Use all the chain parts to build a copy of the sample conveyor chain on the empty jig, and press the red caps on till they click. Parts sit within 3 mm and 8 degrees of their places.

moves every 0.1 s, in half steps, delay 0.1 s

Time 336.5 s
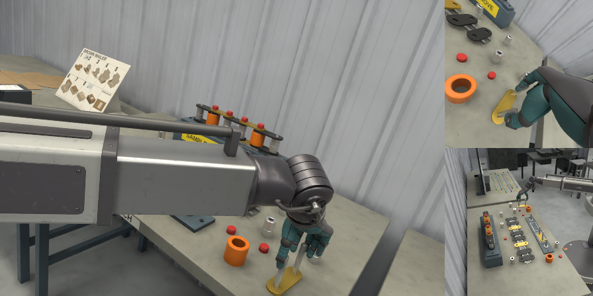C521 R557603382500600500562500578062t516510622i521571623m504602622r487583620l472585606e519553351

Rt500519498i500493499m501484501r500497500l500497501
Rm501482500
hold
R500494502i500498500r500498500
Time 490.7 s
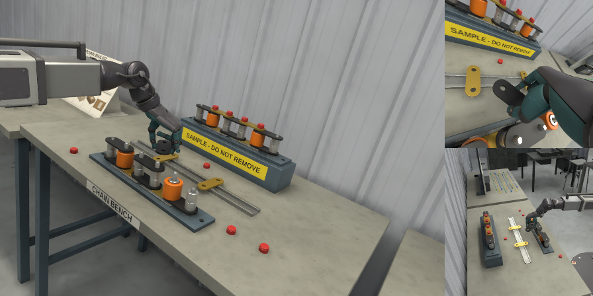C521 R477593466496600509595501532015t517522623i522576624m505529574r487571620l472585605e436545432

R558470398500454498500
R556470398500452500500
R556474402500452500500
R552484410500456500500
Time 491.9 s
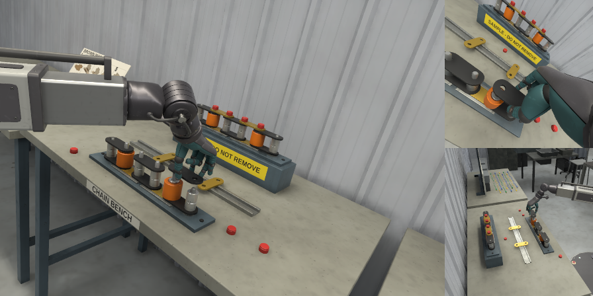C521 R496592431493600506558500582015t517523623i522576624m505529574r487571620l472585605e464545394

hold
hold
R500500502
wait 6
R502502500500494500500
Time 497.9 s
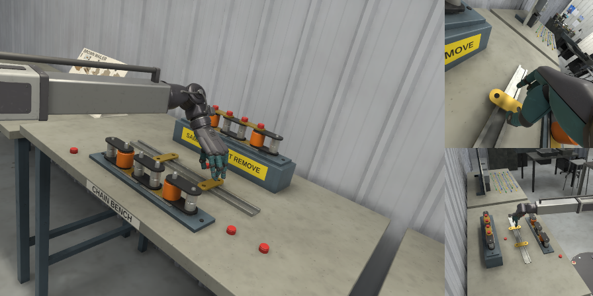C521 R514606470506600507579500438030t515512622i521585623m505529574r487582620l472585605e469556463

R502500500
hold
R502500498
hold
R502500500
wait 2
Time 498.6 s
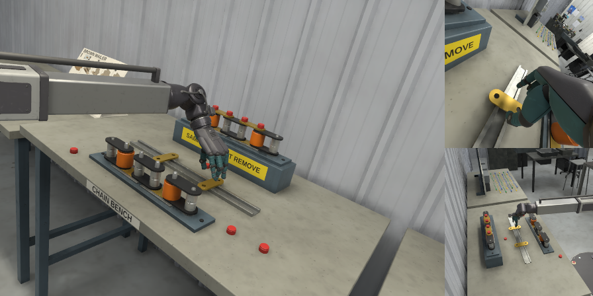C521 R514606470506600507579500439030t515512622i521585623m505529574r487582620l472585605e469556463

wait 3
R502524500
R502548500
R502550500
R500540500
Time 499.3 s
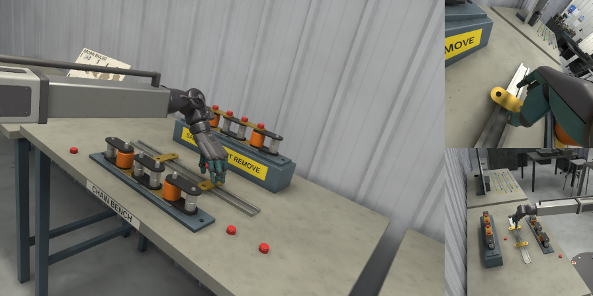C521 R514612470506600507579500439030t515512622i521585623m505529574r487582620l472585605e470563463

R500522500
hold
hold
hold
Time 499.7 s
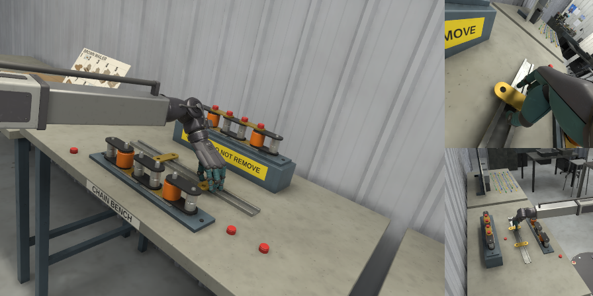C521 R514616470506600507579500439030t515512622i521585623m505529574r487582620l472585605e469565463

Rt500515500i500493500r500486500
Ri500482500
Ri500482500
Rr500495500
Rt499507499i500490499r501494499
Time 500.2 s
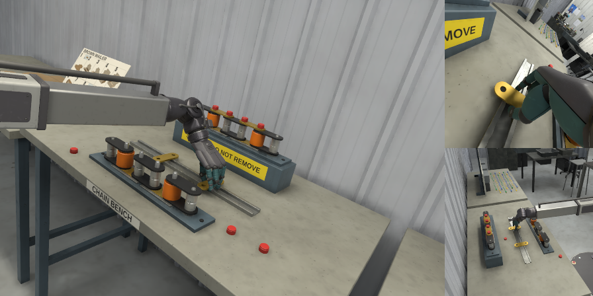C521 R514616470506600507579500439013t516522623i521572624m505529574r487570620l472585605e469565463

Rt499511497i500492499r501493498
Rt499516495r501493498
Rt499521493r500493498
Rt500524491r500493498
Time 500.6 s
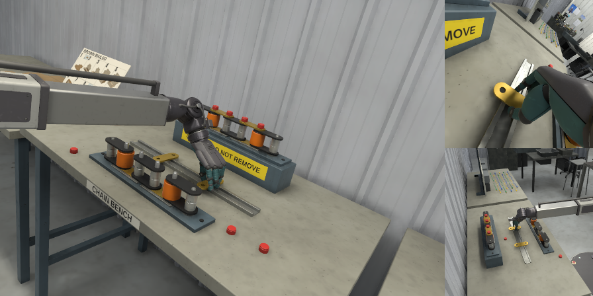C521 R514616470505600507579500439013t515522623i521570624m505529574r488568619l472585605e469565463

Rt500527490
hold
hold
R502486500
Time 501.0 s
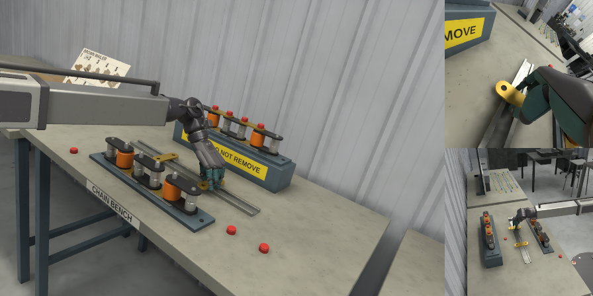C521 R514616470506600507579500439011t516526621i521574624m505529574r487570620l472585605e469565463

R498474498500498500500
R474468496500480500500
R446464494500460500500
R430462490500448500500
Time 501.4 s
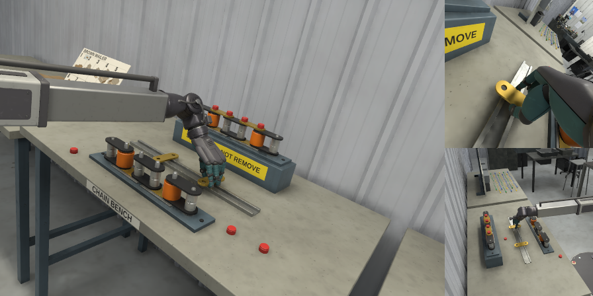C521 R510611470505600507585500447010t516526621i521574624m505529574r487571620l472585605e462560458

R428462488500444500500
R428462490502444500500
R428460490502444502500
R426462490500444502500
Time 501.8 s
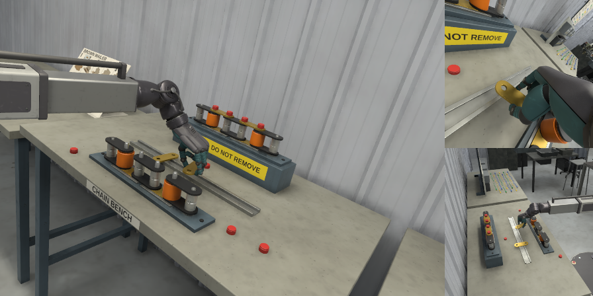C521 R494603468502600509599499486010t516526621i521575624m505529574r487570620l472585605e446553444

R428462490500444500500
R428462492500442500500
R428462492502442502500
R428460492502444502500
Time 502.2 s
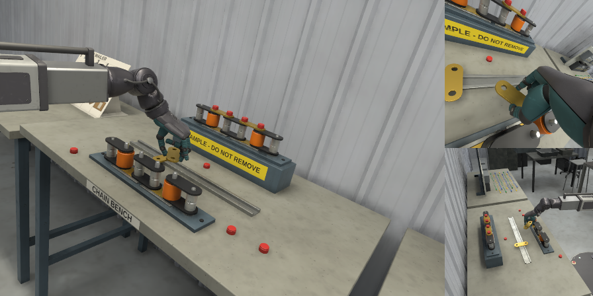C521 R478595466499600508596499529010t516526621i521575624m505529574r487570620l472585605e434546431

R428462490500444502500
R426470492500442502500
R426482492502442502500
R444510494502448502500
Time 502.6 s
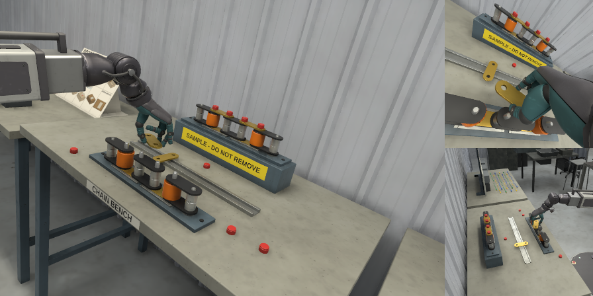C521 R461588464496600507575499566010t516527621i521575624m505529574r487570620l472585605e426541421

R468534496500456502500
R488530500500472504500
R498510500
hold
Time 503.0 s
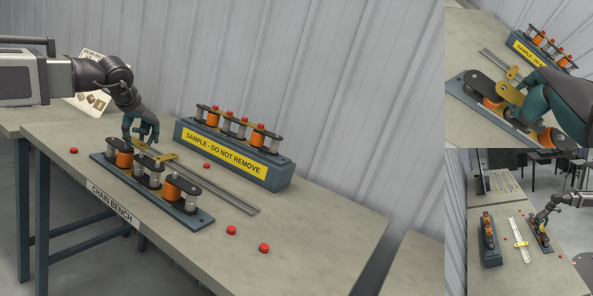C521 R455592463494600505555499583010t516527621i521575624m505529574r487570620l472585605e427545418

R502500500
hold
hold
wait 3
R502504498504498500500
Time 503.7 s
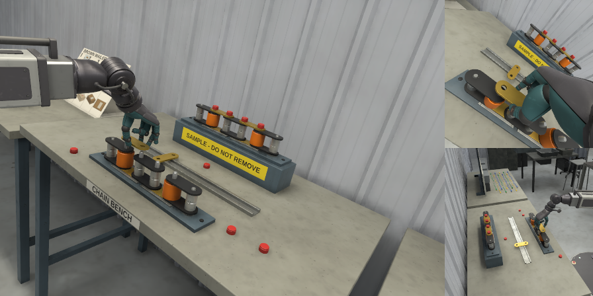C521 R455592463493600506555499583010t516527621i521575624m505529574r487570620l472585605e427545419

R502508496506496500500
R502510498
R502510500
R502510500
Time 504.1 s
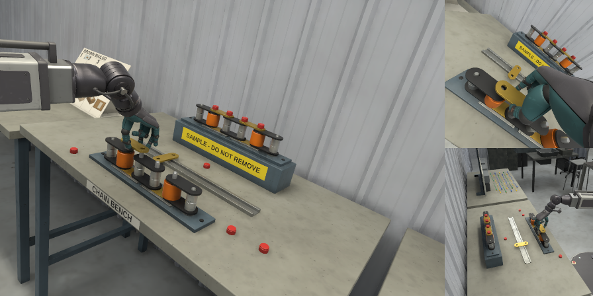C521 R455595463493599508554497584010t516527621i521575624m505529574r487570620l472585605e428548417

R502508500
R502510500
R500512500
R502512500
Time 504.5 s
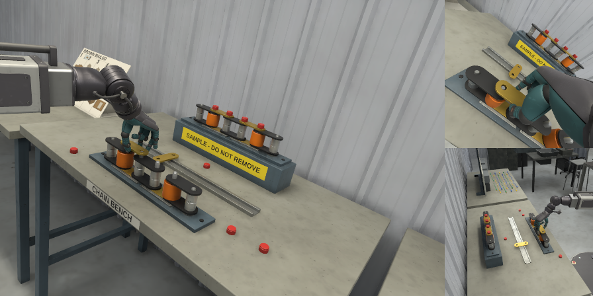C521 R454597463493599508554497584010t516527621i521575624m505529574r487571620l472585605e428550417

R502508500
R502506500
R502506500
hold
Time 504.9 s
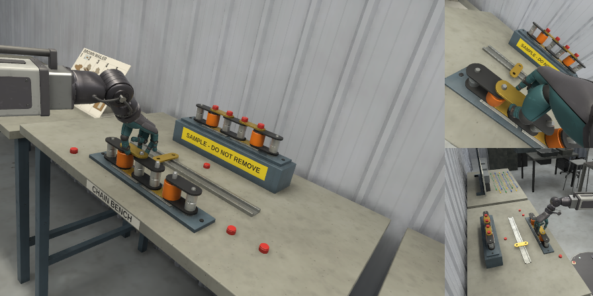C521 R454599463493599508554497584010t516527621i521575624m505529574r487571620l472585605e427551417

hold
Rt500492501i500503500r500507500
Rt502484501i500506500r500514500
Rt503481501i500507500r500514500
Rt502486500
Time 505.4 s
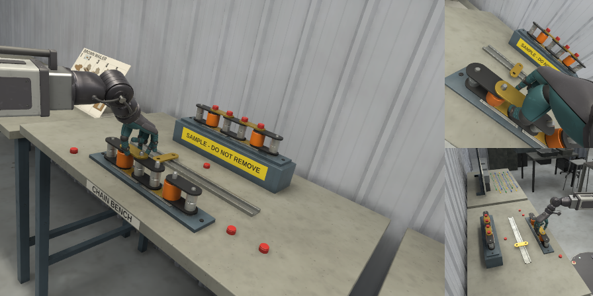C521 R455599463493599508554497584021t516518622i521579624m505529574r487579620l472585605e427551417

R502502500t499497500i500501500r500499500
Rt497502500i500501500r501496500
Ri500501500r501495500
Ri500503500
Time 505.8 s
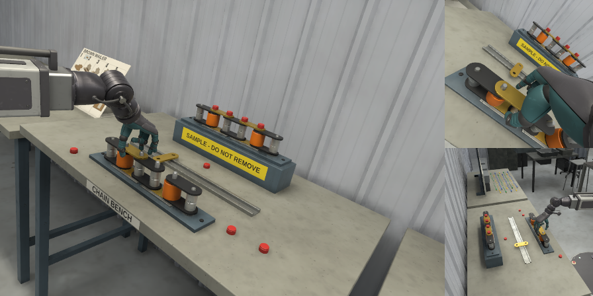C521 R455599463493599508554497584029t516511622i521582624m505529574r487581620l472585605e428551417

hold
hold
R506470512
R512444524500504500500
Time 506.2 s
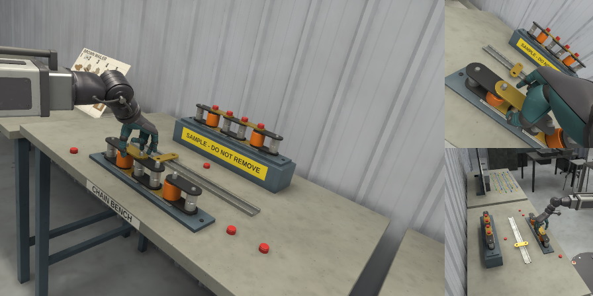C521 R455597464493599508554497584030t515512622i521584623m505529574r488580620l472585605e428549418

R520456538500520500500
R524484544500536500500
R522500546500548500500
R520506542500554500500
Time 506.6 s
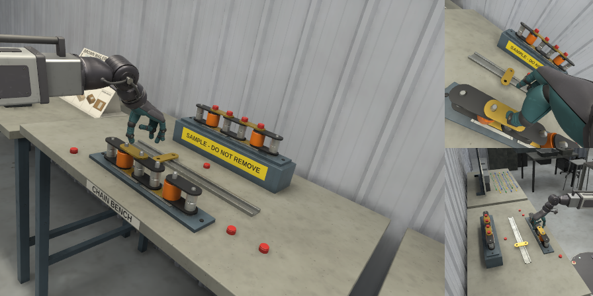C521 R459591472494599509572498569030t515512622i521584623m505529574r488580620l472585605e427545428

R518512538498554500500
R518514538498556498500
R518512538498556498500
R518512538500556500500
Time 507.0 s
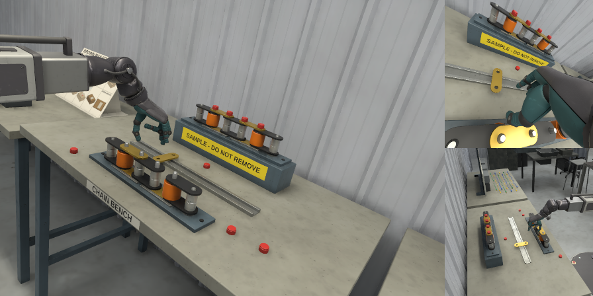C521 R463593481498600510594498534030t515512622i521584623m505529574r488580620l472585605e424546443

R518514538500556500500
R518514538498554500500
R518512538498554500500
R518512538498554500500
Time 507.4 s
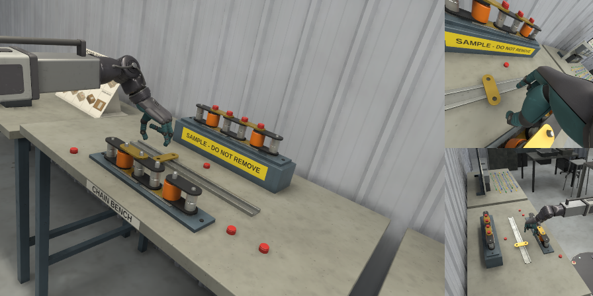C521 R467596489502600509600499493030t515512622i521584623m505529574r488580620l472585605e424548461

R518514538498556502500
R520516536500556502500
R518518536500554500500
R516520536500550500500
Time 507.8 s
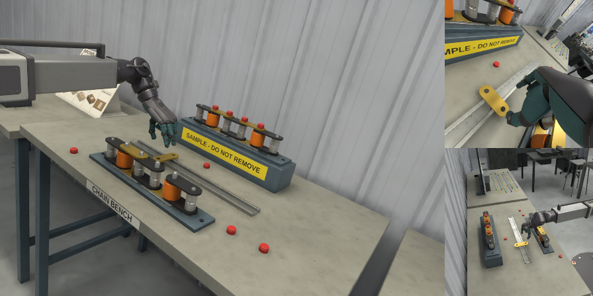C521 R470599497505600508588500453030t515512622i521584623m505529574r488580620l472585605e429550481

R516532532500536502500
R514538526500520502500
R510526514
hold
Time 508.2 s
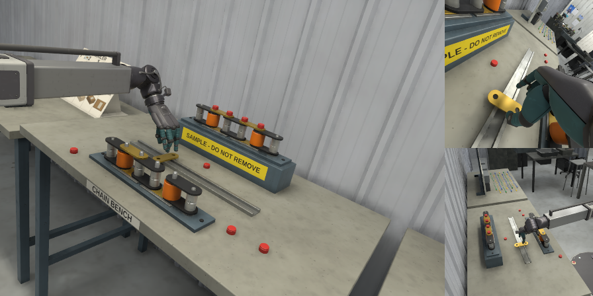C521 R473606502505600507578500438030t515512622i521584623m505529574r488580620l472585605e434556491

hold
hold
hold
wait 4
R500526500
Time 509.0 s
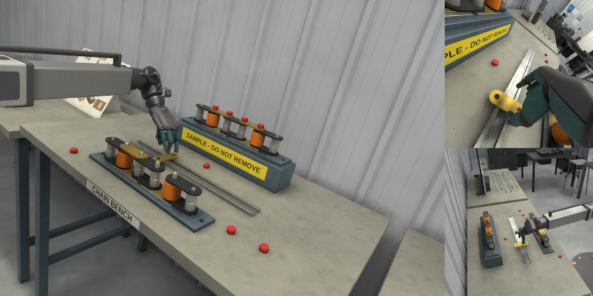C521 R473606502505600507579500438030t515512622i521584623m505529574r488580620l472585605e434556491

R500548500
R502550498498500500500
R502540498
R500522500
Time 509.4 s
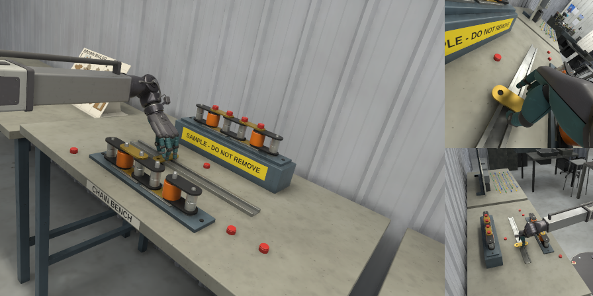C521 R473614502505600506579500438030t515512622i521584623m505529574r488580620l472585605e434564491

hold
hold
hold
Rt500515500i500492500r500488500
Ri500482500
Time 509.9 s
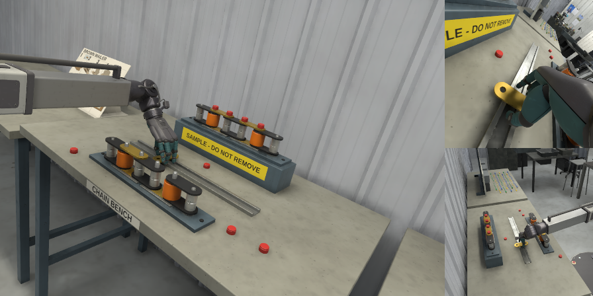C521 R473616502505600506579500438030t515512622i521584623m505529574r488579620l472585605e434565491

hold
Rr500495499
Rt500508498i500492499r500494498
Rt500513497i500494499r500493497
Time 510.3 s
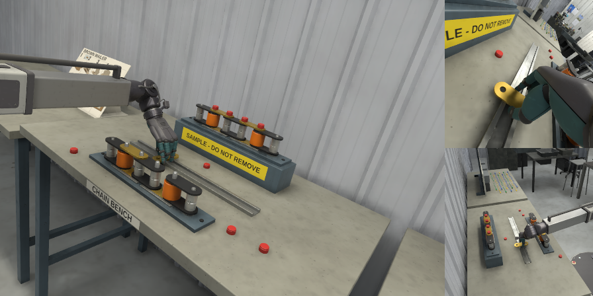C521 R473616502505600506579500438013t515521623i521571624m505529574r487569620l472585605e434565491

Rt500517496r500493497
Rt500521494
Rt500524493
Rt500526491r502493499
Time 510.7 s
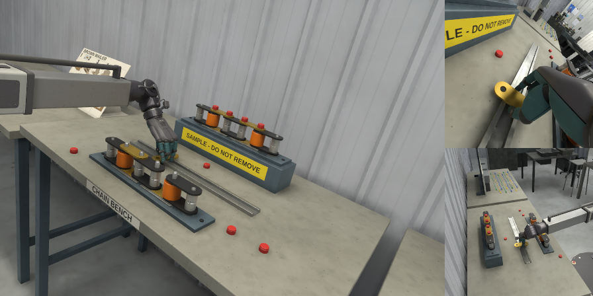C521 R473616502505600506579500438012t515524622i521572624m505529574r487569619l472585605e434565491

hold
hold
R502486498
R504474494500496500500
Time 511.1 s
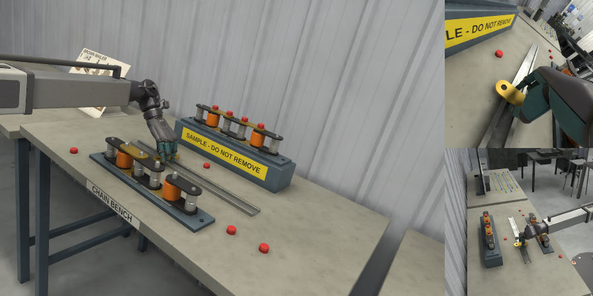C521 R473616502505600506579500438010t516527622i522575624m505529574r488571620l472585605e434564491

R506468470500478500500
R510464444500458500500
R512460426502448500500
R512462422502444500500
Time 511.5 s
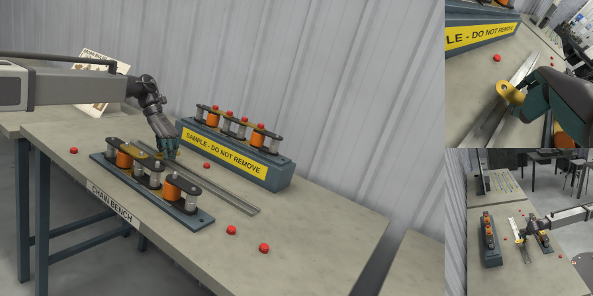C521 R474609494504600507590500456010t516527622i522575624m505529574r488572620l472585605e432558475

R514462422500442500500
R514460424500442498500
R514462424500444498500
R514462422500444500500
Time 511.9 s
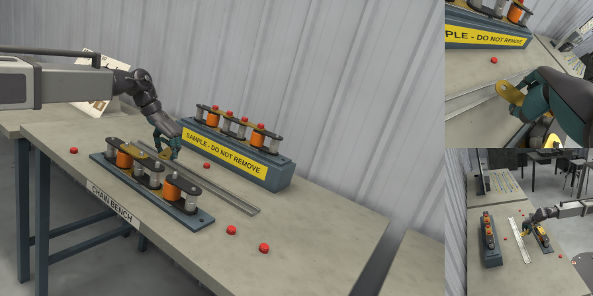C521 R476601478501600508600499498010t516527622i522575624m505529574r488572620l472585605e433551448

R514462422500442500500
R514462422500442500500
R514462424500442500500
R514464424500442500500
